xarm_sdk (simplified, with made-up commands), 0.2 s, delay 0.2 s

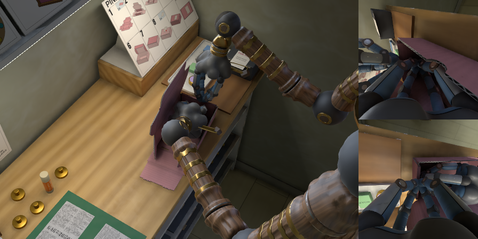R 610 -203 885, 6 28 -96, 56 79 26, 0, tips 0 -9 179, 9 0 178, 2 11 181, -8 1 180. L 618 -166 828, 19 -81 -56, -78 23 -59, 0, tips 0 8 179, 10 -1 180, -2 -8 180, -12 1 180. Base. Camera 171 737 1983, 32 -56 -77, -85 -53 4
right.set_servo_cartesian([609.9, -202.9, 885.1, 164.6, -6.3, 146.5])
right.set_gripper_position(0)
right.move_thumb(0.0, -8.8, 179.4)
right.move_index(9.2, 0.0, 178.4)
right.move_middle(1.5, 10.8, 180.8)
right.move_ring(-8.3, 1.5, 180.3)
left.set_servo_cartesian([618.1, -165.9, 828.2, -133.8, -35.9, -137.6])
left.set_gripper_position(0)
left.move_thumb(0.0, 7.9, 179.2)
left.move_index(9.6, -0.7, 180.3)
left.move_middle(-1.5, -7.8, 179.8)
left.move_ring(-11.6, 0.9, 179.6)
base.move(0.0, 0.0, 0.0)

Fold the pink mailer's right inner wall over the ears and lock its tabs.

right.set_servo_cartesian([605.9, -191.6, 882.3, 164.3, -6.9, 146.9])
right.move_thumb(0.0, 15.8, 163.6)
right.move_index(-23.9, -0.5, 154.2)
right.move_middle(-0.4, -26.6, 153.0)
right.move_ring(32.7, 0.5, 155.3)
left.set_servo_cartesian([617.2, -169.3, 826.6, -133.8, -35.9, -137.7])
left.set_gripper_position(1)
left.move_thumb(0.0, -17.0, 161.9)
left.move_index(-28.0, -0.5, 152.2)
left.move_middle(0.0, 27.5, 152.4)
left.move_ring(22.8, -0.3, 153.6)
base.move(-0.1, 0.1, 0.0)
